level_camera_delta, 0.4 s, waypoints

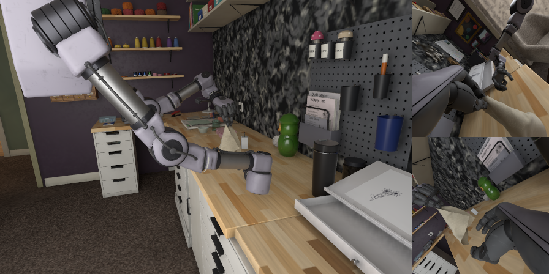R 115 365 941, -62 17 77, 78 0 63, 36, tips 14 21 124, 23 72 126, 5 72 125, -11 40 66, -27 38 60. L 93 234 1105, 28 93 -24, -40 34 85, 0, tips 14 -39 126, 21 -50 126, 5 -48 126, -12 -41 59, -27 -39 53. Base. Camera 495, -1 26 97, 100 4 0

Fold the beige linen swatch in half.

R503498496498498499492t501505500i499494499m500496500r500500500l500500500 L501500493500506498500t501489497i499506498m500504498r500500500l500500501
